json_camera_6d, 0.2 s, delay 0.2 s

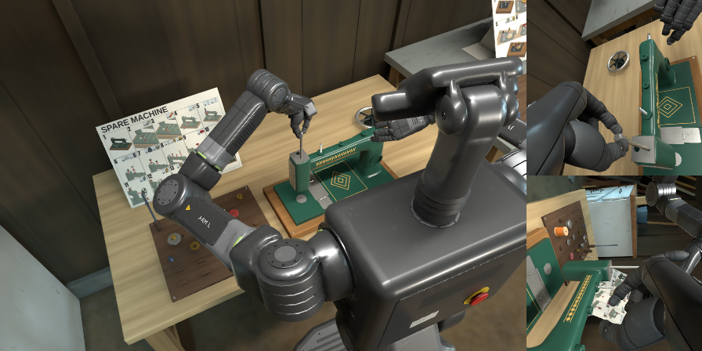R 321 -110 1073, -48 11 87, -79 37 -48, 10, tips 15 29 124, 15 64 125, 6 43 75, -10 40 66, -22 39 59. L 102 -118 1028, 9 66 75, -62 62 -48, 0, tips 16 -36 124, 16 -57 125, 7 -45 62, -10 -43 56, -22 -42 50. Base. Camera 1036, -8 -66 -75
{"right": {"position": [0.321, -0.110, 1.073], "rotation": [0.371, 0.924, 0.092, -0.794, 0.367, -0.484], "gripper": 0.010, "thumb": [0.015, 0.029, 0.124], "index": [0.015, 0.064, 0.125], "middle": [0.006, 0.043, 0.075], "ring": [-0.010, 0.040, 0.066], "little": [-0.022, 0.039, 0.059]}, "left": {"position": [0.102, -0.118, 1.028], "rotation": [0.781, 0.420, -0.462, -0.619, 0.623, -0.479], "gripper": 0.000, "thumb": [0.016, -0.036, 0.124], "index": [0.016, -0.057, 0.125], "middle": [0.007, -0.045, 0.062], "ring": [-0.010, -0.043, 0.056], "little": [-0.022, -0.042, 0.050]}, "base": [0.000, 0.000, 0.000]}

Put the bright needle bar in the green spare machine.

{"right": {"position": [0.321, -0.110, 1.073], "rotation": [0.371, 0.924, 0.092, -0.795, 0.367, -0.483], "gripper": 0.010, "thumb": [0.015, 0.030, 0.124], "index": [0.015, 0.065, 0.126], "middle": [0.006, 0.043, 0.075], "ring": [-0.010, 0.040, 0.065], "little": [-0.022, 0.039, 0.059]}, "left": {"position": [0.102, -0.110, 1.037], "rotation": [0.781, 0.420, -0.463, -0.619, 0.622, -0.479], "gripper": 0.000, "thumb": [0.017, -0.047, 0.121], "index": [0.018, -0.046, 0.122], "middle": [0.007, -0.045, 0.062], "ring": [-0.011, -0.043, 0.056], "little": [-0.021, -0.041, 0.051]}, "base": [0.000, 0.000, 0.000]}
